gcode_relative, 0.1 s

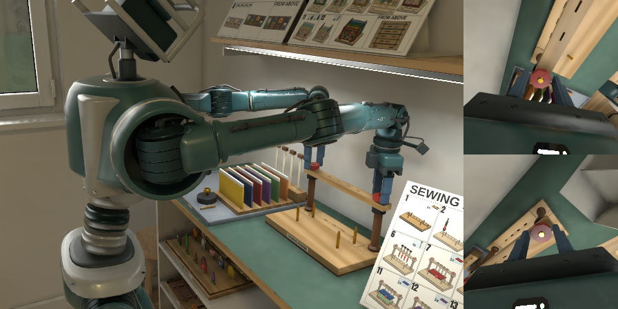R 639 -129 185, 0 0 -100, -35 -94 0, 47. L 611 146 185, 1 0 -100, -95 -30 -1, 47. Base. Camera -128 -950 615, 37 88 -30, 92 -38 2

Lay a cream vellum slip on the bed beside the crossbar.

T1 G91 G1 X-0.5 Y0.1 Z3.5
T2 G91 G1 X0.2 Y-0.4 Z3.1
